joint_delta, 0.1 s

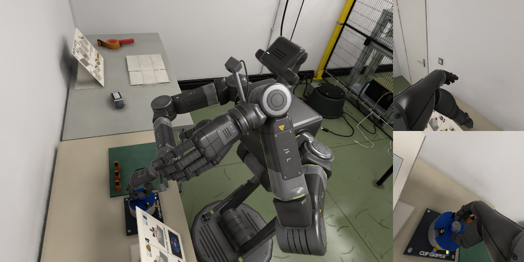R joints 74 19 -81 95 37 -99 94, 521 -53 937, 0 0 -100, 91 -42 0, 27, tips 11 25 124, 24 69 125, 5 66 125, -10 43 56, -22 42 51. L joints 103 37 -40 105 50 -107 97, 498 189 1419, 60 -48 -64, -73 -66 -20, 96, tips 15 12 123, 21 -106 124, 4 -106 125, -13 -107 122, -28 -104 102. Torso joints 324. Base. Camera 653 533 1818, -38 -63 -67, -89 46 7

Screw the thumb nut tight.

R503500503502504496498512t502494500i500505500m501507500r500498506l501497505 B500500500
